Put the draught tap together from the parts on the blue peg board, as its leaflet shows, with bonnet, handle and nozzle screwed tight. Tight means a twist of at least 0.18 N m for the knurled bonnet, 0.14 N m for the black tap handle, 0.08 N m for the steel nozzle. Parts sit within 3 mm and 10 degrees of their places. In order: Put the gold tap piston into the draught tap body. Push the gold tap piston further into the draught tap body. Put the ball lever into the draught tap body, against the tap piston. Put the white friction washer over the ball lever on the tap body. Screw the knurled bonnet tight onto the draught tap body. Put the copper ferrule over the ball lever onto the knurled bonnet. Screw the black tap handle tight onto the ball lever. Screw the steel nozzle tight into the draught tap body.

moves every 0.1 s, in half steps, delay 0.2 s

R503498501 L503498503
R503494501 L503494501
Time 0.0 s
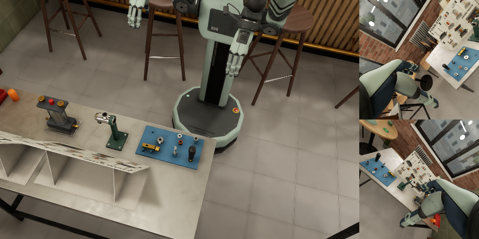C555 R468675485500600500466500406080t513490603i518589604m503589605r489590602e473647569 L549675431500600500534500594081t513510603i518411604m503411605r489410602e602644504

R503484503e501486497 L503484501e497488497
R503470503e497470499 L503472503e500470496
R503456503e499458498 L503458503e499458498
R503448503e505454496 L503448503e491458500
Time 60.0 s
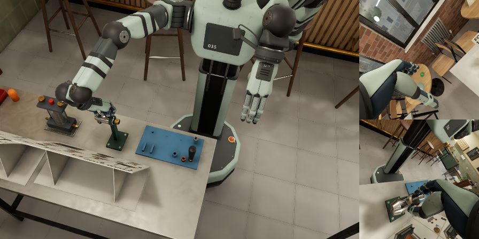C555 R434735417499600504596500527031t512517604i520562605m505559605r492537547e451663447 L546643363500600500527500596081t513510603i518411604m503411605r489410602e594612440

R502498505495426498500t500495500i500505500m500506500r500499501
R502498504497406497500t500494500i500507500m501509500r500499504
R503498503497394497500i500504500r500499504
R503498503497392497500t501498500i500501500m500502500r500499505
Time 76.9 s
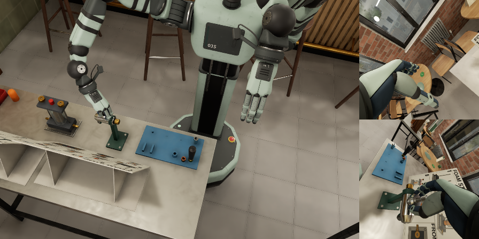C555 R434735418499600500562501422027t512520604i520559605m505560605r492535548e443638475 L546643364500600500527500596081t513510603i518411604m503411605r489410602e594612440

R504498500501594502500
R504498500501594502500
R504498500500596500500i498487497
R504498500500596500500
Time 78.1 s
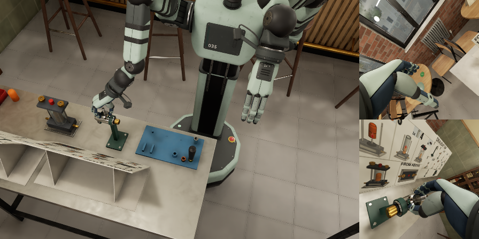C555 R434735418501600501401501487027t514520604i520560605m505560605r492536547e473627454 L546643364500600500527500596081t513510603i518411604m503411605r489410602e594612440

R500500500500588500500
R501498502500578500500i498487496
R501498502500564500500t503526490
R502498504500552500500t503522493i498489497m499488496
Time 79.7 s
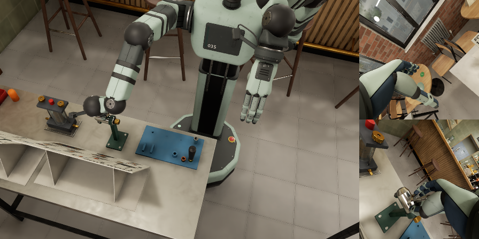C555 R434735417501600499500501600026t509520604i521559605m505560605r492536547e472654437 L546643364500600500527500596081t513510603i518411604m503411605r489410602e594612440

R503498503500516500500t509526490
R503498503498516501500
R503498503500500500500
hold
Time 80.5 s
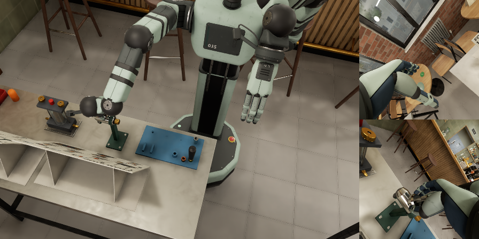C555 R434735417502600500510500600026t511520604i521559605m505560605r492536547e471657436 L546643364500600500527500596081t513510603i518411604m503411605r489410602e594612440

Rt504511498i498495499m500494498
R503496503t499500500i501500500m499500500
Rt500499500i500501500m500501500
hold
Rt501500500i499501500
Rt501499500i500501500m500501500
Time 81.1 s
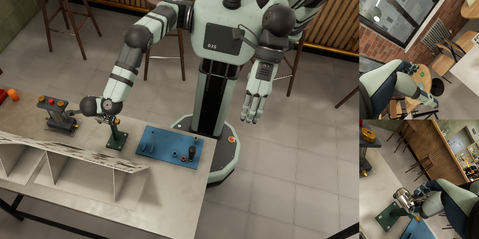C555 R434735417501600500510500600030t510518604i521561605m505562606r492536547e471657436 L546643364500600500527500596081t513510603i518411604m503411605r489410602e594612440

R504498505t501494500i500505500m500505500r500499501
Rt502491500i499509500m500508499r500499504
Rt502494500i499507500m500505499r500499504
Ri499503500m500501500r500499505
Ri500499500r500499504
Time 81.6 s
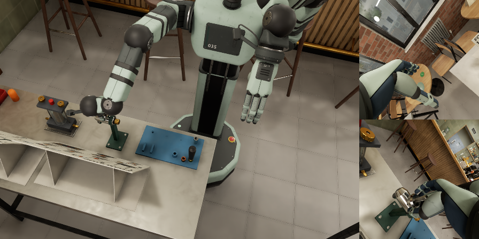C555 R434735417501600500510500599040t511513604i521566605m505567605r492535548e471656436 L546643363500600500527500596081t513510603i518411604m503411605r489410602e594612440

R502498504r500499504
R500498504
hold
hold
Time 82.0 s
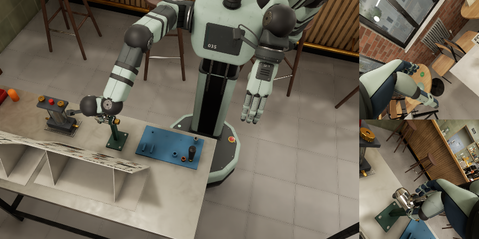C555 R434735418501600500510500599045t512511604i520568605m505568605r492534554e471656436 L546643363500600500527500596081t513510603i518411604m503411605r489410602e594612440

hold
R503478503
R502454504
R503440503498498501500
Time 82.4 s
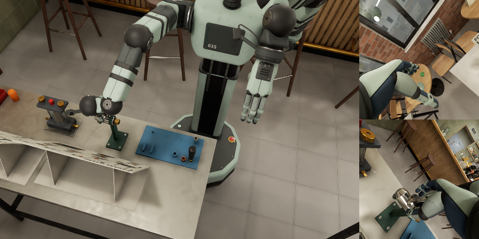C555 R434735418502600500510500599045t512510604i520568605m505568605r492534555e471656436 L546643363500600500527500596081t513510603i518411604m503411605r489410602e594612440

R510440502500494500500
R529458496501476502500
R549480487500456504500
R570496480500434504500
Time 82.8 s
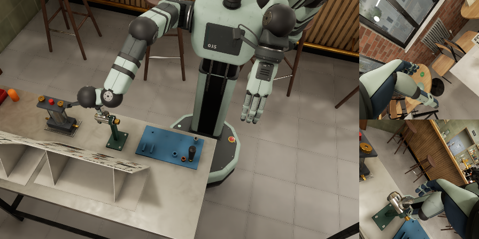C555 R435723417501600499506501600045t512510604i520568605m505568605r492534555e475650437 L546643364500600500527500596081t513510603i518411604m503411605r489410602e594612440

R583508476499418507500
R587524474497410508500
R587540474496408506500
R585550475495408504500
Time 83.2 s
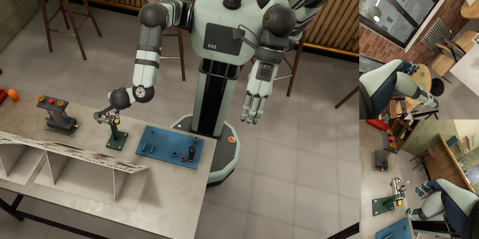C555 R450723412498600498455500589045t512510604i520568605m505568605r492534555e484639440 L546643363500600500527500596081t513510603i518411604m503411605r489410602e594612440

R583552476495408502500
R580550478492406501500
R579552480492406501500e549500498
R579552480494408501500e547510492
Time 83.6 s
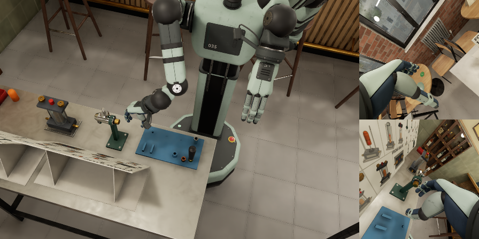C555 R468734407497600493408500540045t512510604i520568605m505568605r492534555e493634442 L546643363500600500527500596081t513510603i518411604m503411605r489410602e594612440

R580552478493408499500e518522486
R579552476492408497500e481532478
R578552474492408497500e472538475
R576552473493408494500e478536479
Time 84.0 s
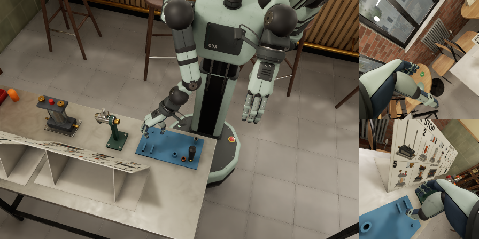C555 R485746402504599489404501471045t512510604i520568605m505568605r492534555e501636440 L547643364500600500527500596081t513510603i518411604m503411605r489410602e594612440

R576552475493408494500e474536481
R574552474495410494500e461540482
R565552473495416494500
R549548478496428495500
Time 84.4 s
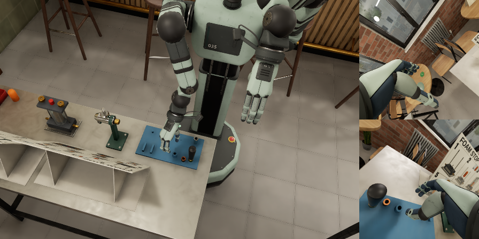C555 R502757396515599492444501417045t512510604i520568605m505568605r492534555e497643436 L546643363500600500527500596081t513510603i518411604m503411605r489410602e594612440

R532540484498444495500
R519530489498462496500
R511520495499476498500
R504508498499488498500
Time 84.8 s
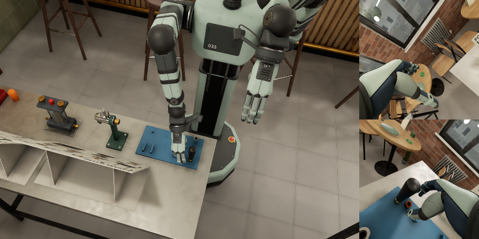C555 R512767392521598499489501401045t512510604i520568605m505568605r492534555e490652433 L546643363500600500527500596081t513510603i518411604m503411605r489410602e594612440

R500502500
hold
R499500503500500500500
hold
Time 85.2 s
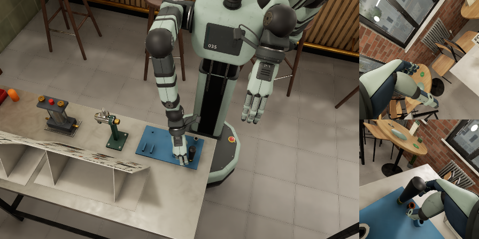C555 R514769391522598500498501400045t512510604i520568605m505568605r492534555e488656432 L546643364500600500527500596081t513510603i518411604m503411605r489410602e594612440

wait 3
R498498501
hold
hold
R500498500
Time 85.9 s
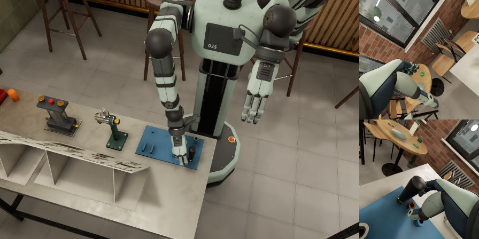C555 R513769391522598500498501400045t512510604i520568605m505568605r492534555e488656432 L546643363500600500527500596081t513510603i518411604m503411605r489410602e594612440

hold
R499500503t500502501i500498501m500498500
R495514504t500506501i500495501m500495500
R492530506t500505500i500495500m500495500
R494530505498500501500t500505500i500494500m500495500
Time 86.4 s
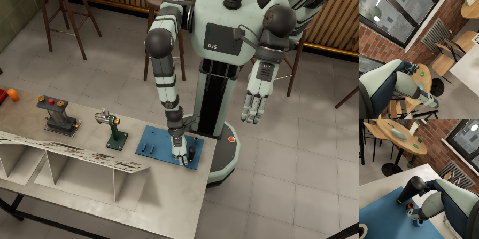C555 R513769391522598500498501400044t512511604i520568605m505567605r492534555e488656432 L546643363500600500527500596081t513510603i518411604m503411605r489410602e594612440

R497522503t500503499i499497499m500498499
R499512503t501512498i499493499m500495499r500500499
Rt500501500i500499500m500499500r500500501
R501498502t500506499i500496499m500496499r500500499
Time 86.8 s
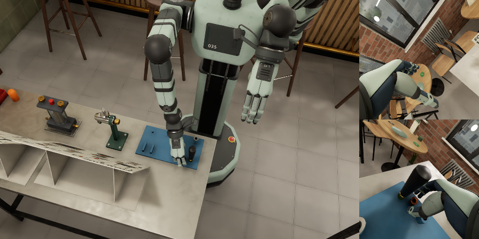C555 R512775391521598499497500400032t513517605i520561605m505562605r492534555e487661430 L546643363500600500527500596081t513510603i518411604m503411605r489410602e594612440

Rt499496501i500502501m500501501r500500501
Rt500499500i500499500m500499500
R501500502t500502501i500497501m500497501
R501502502i500495500m500495500
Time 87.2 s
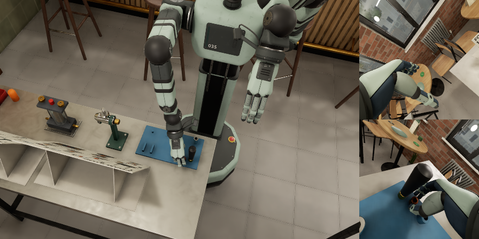C555 R512776391521598499497500400025t513521604i520559605m505559605r492534555e487662430 L546643364500600500527500596081t513510603i518411604m503411605r489410602e594612440

Rt500504500i500495500m500495500
Rt500505500i500494500m500495500
Rt500505500i500494500m500495500
Rt499500500i500498500m500495500
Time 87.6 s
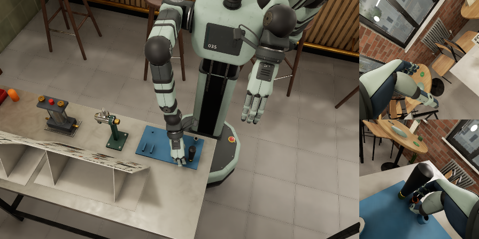C555 R512776391521598499497500400017t513524605i520553606m505554605r492534556e487662430 L546643363500600500527500596081t513510603i518411604m503411605r489410602e594612440

Rt500499499i500500499m500495500
Rt500506499i500496499m500499500
Rt501514496i499493498m500498498r500500498
Rt502517496i499492498m500497498
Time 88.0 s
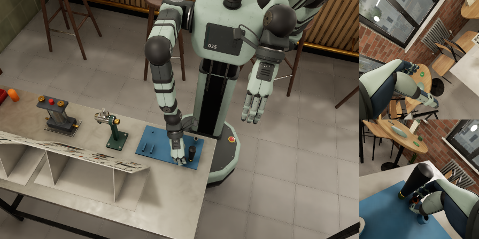C555 R512776391521598499497500400014t512523605i520552605m505549606r492534556e487662430 L546643363500600500527500596081t513510603i518411604m503411605r489410602e594612440

R499496503t502514496m500495498r500500497
R497478503i498492497
R487454506i498491497m500494497r500500498
R458434514r500500498
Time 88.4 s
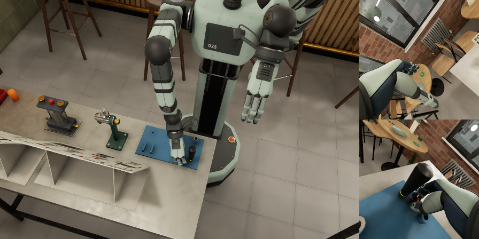C555 R512775392521598500498500400011t512527605i521551606m505551605r492534553e487662430 L546643363500600500527500596081t513510603i518411604m503411605r489410602e594612440

R425422524
R403420532t502514496r500500498
R395422536i498491497m499494497r500500498
R394420538t503516495i498490497m499493497r500500498
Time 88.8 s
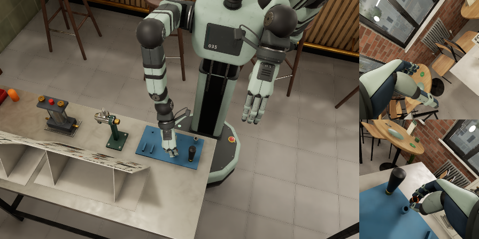C555 R500761395521598499497500400011t512527605i521551606m506551605r492534551e481649436 L547643363500600500527500596081t513510603i518411604m503411605r489410602e594612440

R396416537t503518494m499492497r500501498
R398416537
R399418538i498489496r500501499
R398418537r500501499
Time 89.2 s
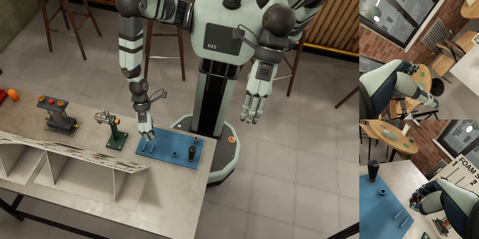C555 R477744403521598499497500400011t512527605i521550606m505550605r492534549e466634451 L546643363500600500527500596081t513510603i518411604m503411605r489410602e594612440

R397418535
R395428536
R395442536
R408466534
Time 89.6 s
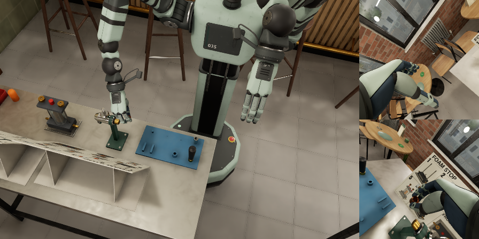C555 R455726410521598499498499400010t512527605i521550606m505550605r492536548e459624471 L546643364500600500527500596081t513510603i518411604m503411605r489410602e594612440

R425486529
R450496520
R471500513
R490500507
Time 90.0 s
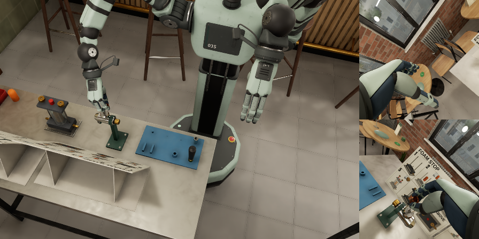C555 R436720417522598499498500400010t512527605i521550606m505550605r492536547e453623481 L546643364500600500527500596081t513510603i518411604m503411605r489410602e594612440

hold
hold
Rt504518494i497489496r500501499
hold
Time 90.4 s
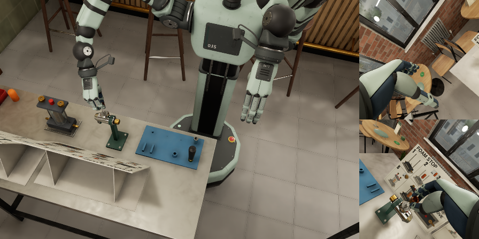C555 R433721418521598499498500400010t512527605i521550606m505550605r492536547e451625482 L546643363500600500527500596081t513510603i518411604m503411605r489410602e594612440

hold
hold
hold
hold
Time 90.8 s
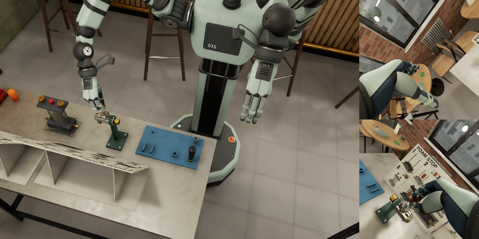C555 R433721418521598499498500400010t513527605i521550606m505550605r492537547e451625482 L546643364500600500527500596081t513510603i518411604m503411605r489410602e594612440

hold
hold
R504496500
Ri497488496
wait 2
R503500501
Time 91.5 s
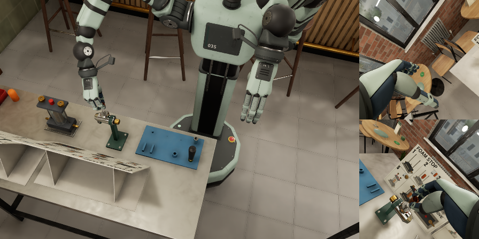C555 R433721418521598499497500400010t513527605i521550606m505550605r492537547e451624482 L546643364500600500527500596081t513510603i518411604m503411605r489410602e594612440

R503504501500500504500
R501506502498500505500
R501506502496498506500
R503508501
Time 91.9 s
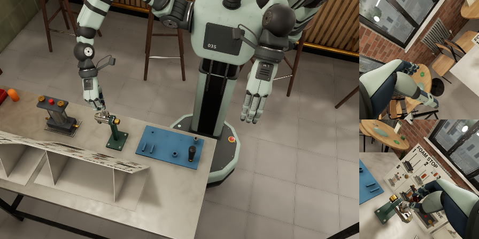C555 R433721418520598499497500400010t513527605i521550606m505550605r492537547e451625482 L546643364500600500527500596081t513510603i518411604m503411605r489410602e594612440

R503508503499500503500
R503506501t503518494i497487495m500494497
R503506501
R503508501
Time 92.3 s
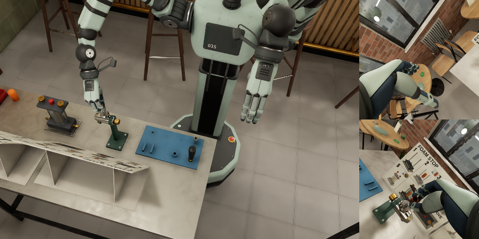C555 R433723418517598498498498400010t513527605i521550606m505550605r492537547e451625481 L546643364500600500527500596081t513510603i518411604m503411605r489410602e594612440

R503508501
R503508501
R503506501
R503506501
